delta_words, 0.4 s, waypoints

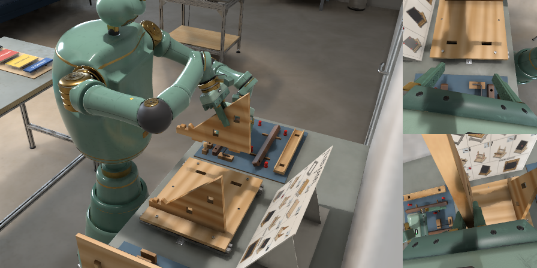R 102 740 1160, 45 86 -22, -43 0 -90, 15. L 137 902 1308, -24 79 -56, -82 15 55, 110. Base. Camera 1037, 1 56 83, 100 -2 0

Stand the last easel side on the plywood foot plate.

R right 12 down 105 away 8 tipaway 0 close 15 L right 0 B500500500
